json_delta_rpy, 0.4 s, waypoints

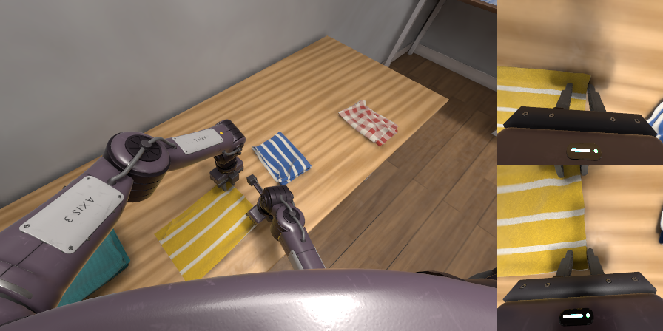R 409 -65 835, 20 20 -96, 60 -80 -4, 27. L 530 28 833, -3 3 -100, 60 -80 -4, 29. Base. Head -6 57. Camera 123 -8 1593, 54 -5 -84, -10 -100 0

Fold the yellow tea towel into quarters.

{"right": {"position": {"x": -2.2, "y": 2.4, "z": -3.6}, "rotation": {"roll": 0.3, "pitch": 0.5, "yaw": -0.1}, "grip": 0.15}, "left": {"position": {"x": -2.3, "y": 3.0, "z": -2.7}, "grip": 0.16}, "base": {"forward": -0.1, "left": -0.3, "turn_left": 0.0}}
